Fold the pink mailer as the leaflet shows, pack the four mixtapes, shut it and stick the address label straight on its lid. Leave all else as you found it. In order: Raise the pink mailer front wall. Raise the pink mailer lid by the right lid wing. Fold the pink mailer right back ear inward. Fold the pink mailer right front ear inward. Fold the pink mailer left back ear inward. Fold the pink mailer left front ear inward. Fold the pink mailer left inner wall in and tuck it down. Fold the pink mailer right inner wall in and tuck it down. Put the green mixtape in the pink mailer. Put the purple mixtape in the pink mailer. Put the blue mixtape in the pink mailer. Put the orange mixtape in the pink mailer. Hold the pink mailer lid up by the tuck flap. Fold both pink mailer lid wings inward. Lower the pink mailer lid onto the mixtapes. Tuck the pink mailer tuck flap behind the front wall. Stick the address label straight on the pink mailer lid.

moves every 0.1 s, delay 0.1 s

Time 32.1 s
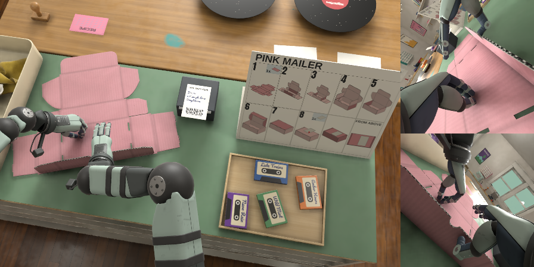C567 R433760347496597526486474596080t513516591i520612591m504614597r487611592e489678296 L409770361500600500408500462002t510468604i518453605m504453605r490452602e367690292

R498508512 Lt501501500
R498509511
R499511510 Lt502501501
R499511509
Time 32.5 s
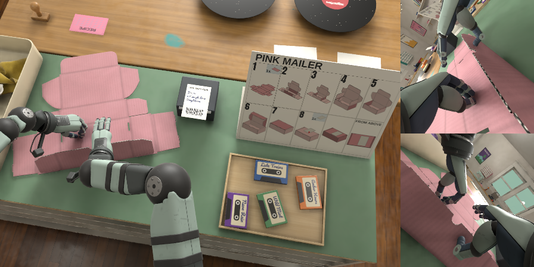C567 R432762352497597526486474596080t513516591i520612591m504614597r487611592e488681296 L409770361500600500408501462002t510468604i518453605m504453605r490452602e367690292

R500511507 Lt503501501
R500509504
R501508502 Lt504502500
R501508502 Lt504502501
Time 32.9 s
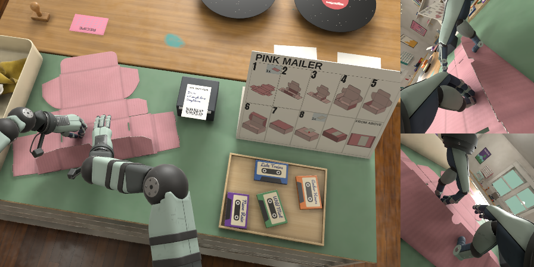C567 R431764354496597526486474596080t513516590i520612591m504614597r487611592e487683297 L409770361500600501408501462002t510467604i518453605m504453605r490452602e367691292

Lt505503501
hold
Lt505503501
R503502501500499500500 Lt506503501
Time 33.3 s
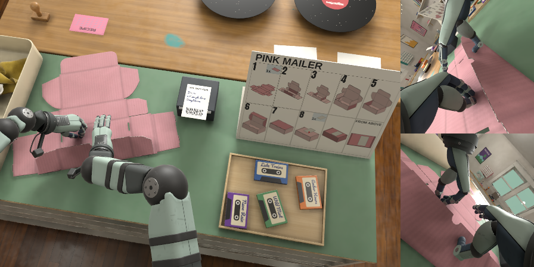C567 R431765354496597525486474596080t512515590i520612591m504614597r487611592e487683297 L409770361500600501408501462002t511468604i518453605m504453605r490452602e367691292

R504497500500498500500
R505492498501498500500
R506488493501498500500
R506487486e512491499
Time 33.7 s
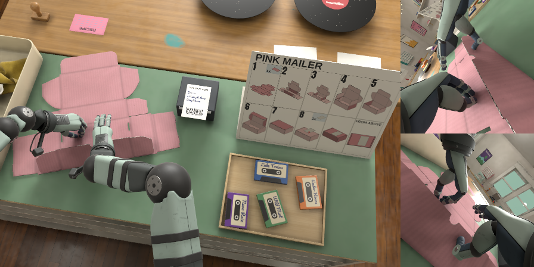C567 R433762353496597525483474595080t514515591i520612591m504614597r487611592e490679296 L409770361500600501408501462002t513468604i518453605m504453605r490452602e367690292

R505490480
R505496478
R505500478
R505503479
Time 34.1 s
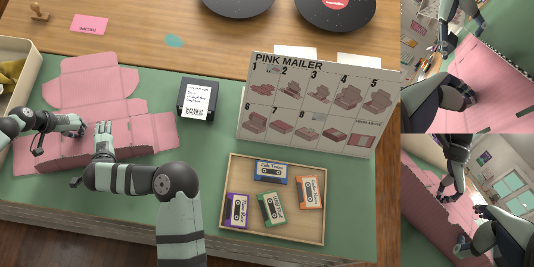C567 R434759345496597526483474595080t514517591i520612591m504614597r487611592e492677296 L409770361500600501408501462003t513468604i518453605m504453605r490452602e367690292

R505505481
R504506484
R503506487
R502504492
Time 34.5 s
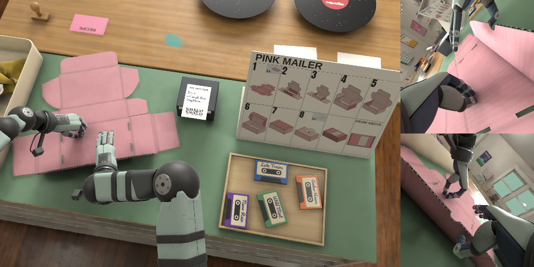C567 R436762338495597526483474595080t514517591i520612591m504614597r487611592e492677296 L409770361500600501408501462003t513468604i518453605m504453605r490452602e367690292

hold
hold
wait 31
R502487500500497500500 L503495494499497500500t504507501i500496500m500496500r500496500
R505475500500494500500 L506483493499494500500t504511501i500492500m500493500r500493500
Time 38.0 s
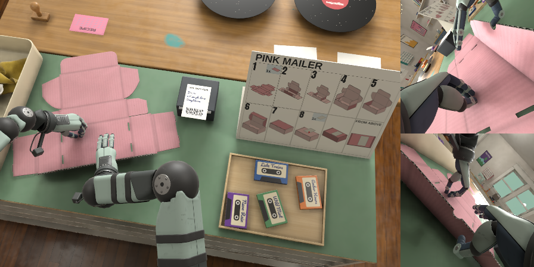C567 R436762337496597525483474595080t514517591i520612591m504614597r487611592e493676296 L409770361500600500408500462003t513468604i518453605m504453605r490452602e366689292

R511468501501491500500 L507472494500490500500t500513500i500490500m500490500r500492500
R516469502502490498500 L507470493501487500500t497510499i500489500m500489500r500491500
R523475507503491496500e536486491 L507475492501485499500t497509499i500489500m500488500r500490500
R529483511503492495500 L507481492501485498500t498508499i500489500m500489500r500490500
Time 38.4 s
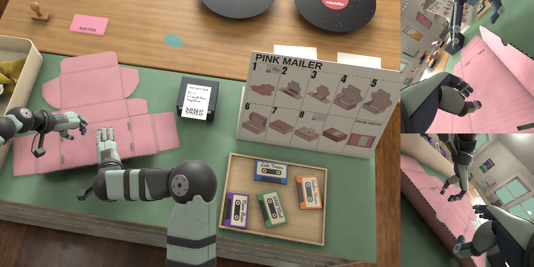C567 R441749339494596527470473591080t514517591i520612591m504614597r487611592e506667292 L411760359500600501415501447028t514482605i518442605m504441605r490443602e362680289

R535489515504493494500 L507485491502485498500t499506500r500491500
R537491516505492494500 L507488490502485499500
R539491517505492494500 L507489489501484499500
R539492515505492494500 L506490490501484499500e494496496
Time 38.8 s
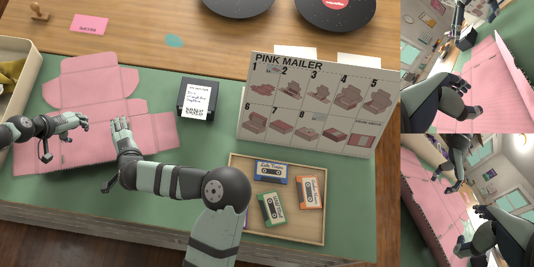C567 R456745346499595532457470586080t514517591i520612591m504614597r487611592e522665286 L414754355503600503429504430044t513489604i518433605m504432605r490432602e357675285

R536495511505493494500 L505493491502485499500e496498497
R531497506504493495500 L505496492502485498500
R527498501500496501500 L505497492501487499500
R524498497495500507500 L506498492501489500500
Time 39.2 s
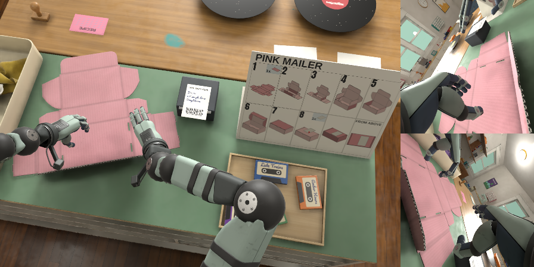C567 R470743350502593538447469579080t514517591i520612591m504614597r487611592e535666280 L416751352504600506447507415044t513489605i518432605m504432605r490432602e356673284

R524499495493502511500 L506499493501491500500
R524500495492503513500 L505499493501491499500
R522501495491503513500 L504499493501491500500
R520500496491502512500 L504499493501491500500
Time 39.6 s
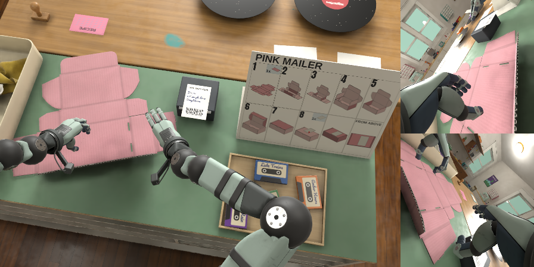C567 R480743348488595528454470584080t514517591i520612591m504614597r487611592e546670273 L419751349503600508460508409044t513489605i518432605m504432605r490432602e358671284

R521499496491503513500 L504499494502491500500
R522499496491503513500 L504500495502491500500
R521499496491503512500e517514486 L504500494501491500500
R520500495491503512500e515514487 L503499494501491500500
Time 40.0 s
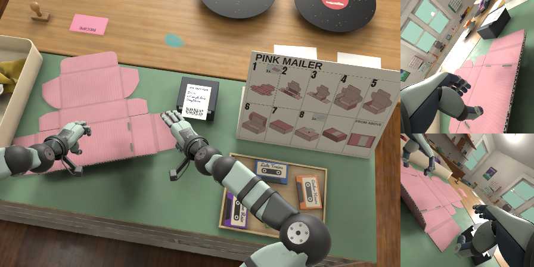C567 R489743347471594516463473589080t514517591i520612591m504614597r487611592e554675266 L421751347502599510472511405044t513489605i518432605m504432605r490432602e362670286

R520501495491503512500 L503498495501491500500
R518501495492503513500 L503499495501491500500
R517501495492503513500 L503499495501491500500
R516502494491503513500 L503499495501491500500
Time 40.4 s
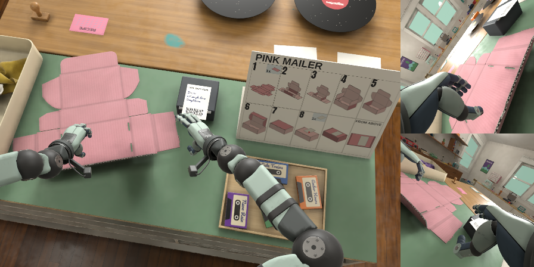C567 R497743345454589506472479594080t514517591i520612591m504614597r487611592e559680261 L422751345501599512485512402044t513489605i518432605m504432605r490432602e367669287

R516502493491503513500 L503499495502491500500
R516503493491503512500 L502500496502491500500e513504505
R515503493491502512500 L502500497501491500500e513504505
R514503493491502512500 L502500497501491500500
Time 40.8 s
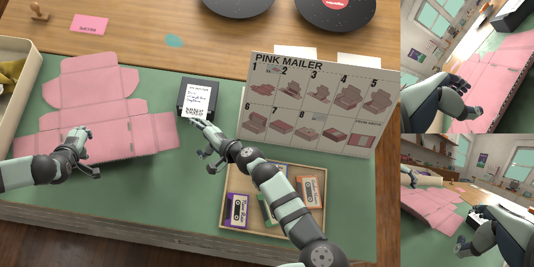C567 R504744342438579497479487597080t514517591i520612591m504614597r487611592e562685257 L424751344499599514499514401044t513489605i518432605m504432605r490432602e373669289

R512503492492503513500 L503499497502491499500
R511504492492503513500 L503499496502491499500
R509504491491503512500 L502499496501491500500
R508504491491503512500 L501499497501491500500
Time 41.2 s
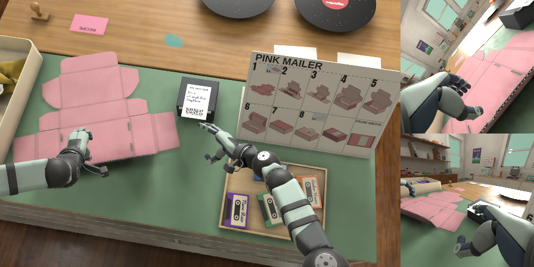C567 R509746339424565491484496599080t514517591i520612591m504614597r487611592e564689254 L425750343498599516512516402044t513489605i518432605m504432605r490432602e380669290

R506504492493502510500 L501500498501493500500
R505503494495502508500 L500500499501495500500
hold
R500500498
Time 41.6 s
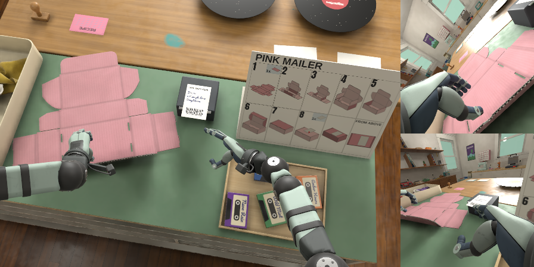C567 R511747336416552487488504599080t514517591i520612591m504614597r487611592e565692252 L426750343497598517521517404044t513489605i518432605m504432605r490432602e384669291

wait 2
R499499499
hold
R498499499 L499499498
R497498499
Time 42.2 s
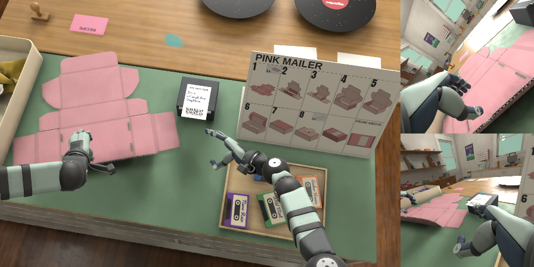C567 R511747336416552488488504599080t514517591i520612591m504614597r487611592e565692253 L425751343496598517521517404044t513489605i518432605m504432605r490432602e384669291

L498499498
hold
hold
hold
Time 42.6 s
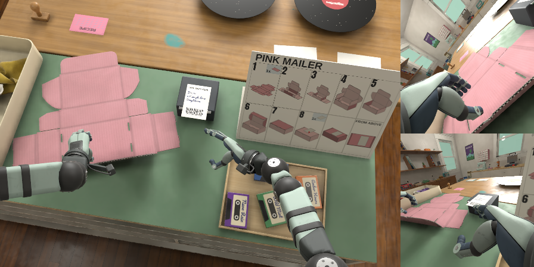C567 R511747336416553488488504599080t514517591i520612591m504614597r487611592e565691253 L425750343496598517521517404044t513489605i518432605m504432605r490432602e384669291

B496503498
B487509494
R498498497500500500500 B476516489
B471520487
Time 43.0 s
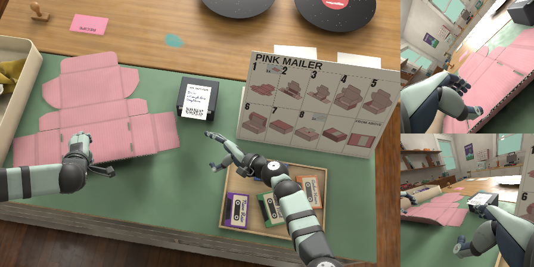C567 R510748331415552489489504599080t514517591i520612591m504614597r487611592e562691245 L425751339497599516519517403044t513489605i518432605m504432605r490432602e382669287

B476517489
B488508494
hold
L504504506
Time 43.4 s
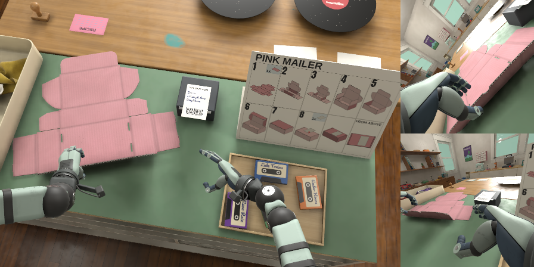C567 R507746321415553491491503600080t514517591i520612591m504614597r487611592e559692237 L422750331497598517517518403044t513489605i518432605m504432605r490432602e379669281

hold
hold
hold
R498497497
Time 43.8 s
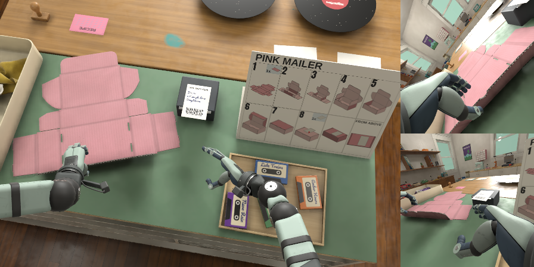C567 R508747322415552491491504600080t514517591i520612591m504614597r487611592e559691236 L423750331497598517517517403044t513489605i518432605m504432605r490432602e379669282

hold
hold
hold
hold
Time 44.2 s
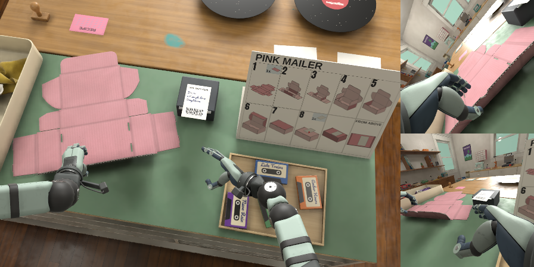C567 R508747322415552491491504600080t514517591i520612591m504614597r487611592e559692237 L423751332497599517517517403044t513489605i518432605m504432605r490432602e380669282

L495502498501500500500
L491506498502500500500
L489511498502500501500
L490513498502499501500
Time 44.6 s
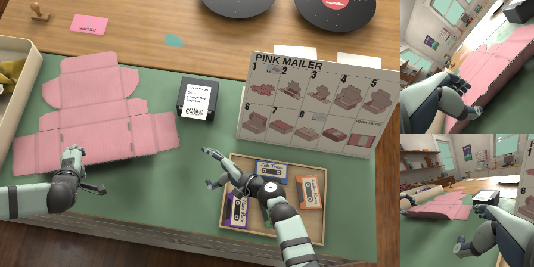C567 R508747322415552491491504600080t514517591i520612591m504614597r487611592e559691237 L420753331496598519517519403044t513489605i518432605m504432605r490432602e378670282

L493514499
L496513502501500500500
L497512503
L498510502
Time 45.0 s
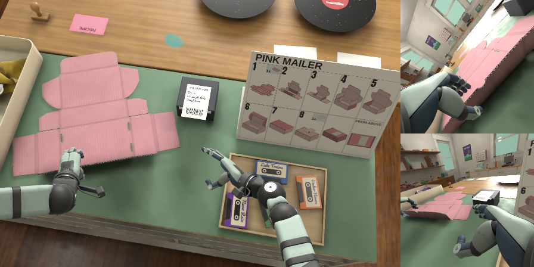C567 R508747322415552491491504600080t514517591i520612591m504614597r487611592e559692237 L418759332496598520518521404044t513489605i518432605m504432605r490432602e378674283

L499505501
hold
L499499499
hold
Lt500497500i500502500m500501500r500502500
Lt500494500i500505500m500505500r500505500
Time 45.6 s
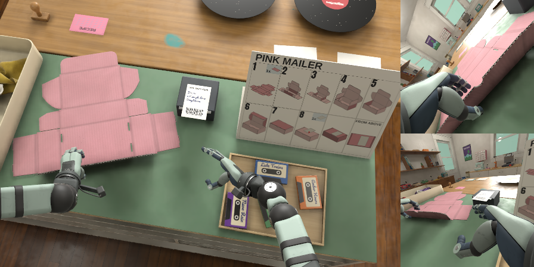C567 R508747322415552491491504600080t514517591i520612591m504614597r487611592e559692236 L418760333496598520518521404044t513489605i518432605m504432605r490432602e379675284

hold
Lt500495500i500505500m500504500r500505500
Lt500496500i500505500m500504500r500505500
Lt500496500m500504500r500505500
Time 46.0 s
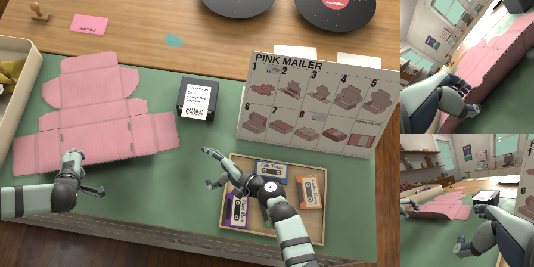C567 R508747322415552491491504600080t514517591i520612591m504614597r487611592e559692236 L418760333496598520518521404033t513483605i518438605m504437605r490438602e379675284

Lt500496500i500504500m500504500r500505500
Lt499496500i500504500m500504500r500505500
Lt499496500i500504500m500504500r500505500
Lt500495500i500504500m500504500r500505500
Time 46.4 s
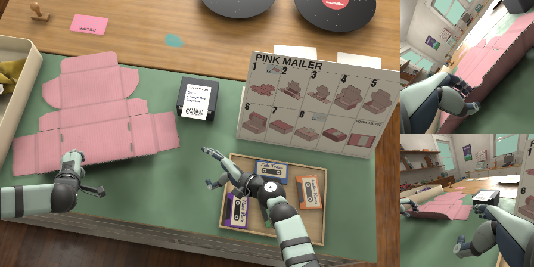C567 R508747322415552491491504600080t514517591i520612591m504614597r487611592e559692236 L418760333496598520518521404023t513479605i518443605m504442605r490444602e379675284

Lt500495500i500504500m500504500r500505500
Lt500495500i500504500m500504500r500505500
Lt500495500i500505500m500504500r500505500
Lt500495500i500505500m500504500r500505500
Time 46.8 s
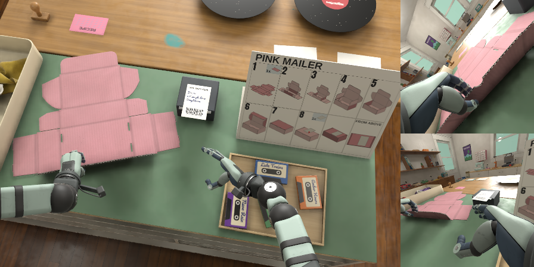C567 R508747322415552491491504600080t514517591i520612591m504614597r487611592e559692237 L418760333496598520518521404011t513472605i518449605m504448605r490451602e379675284

Lt500495500i500505500m500504500r500505500
Lt500495500i500505500m500504500r500505500
Lt500495500i500505500m500504500r500504500
Lt500499500i500505500m500504500r500501499
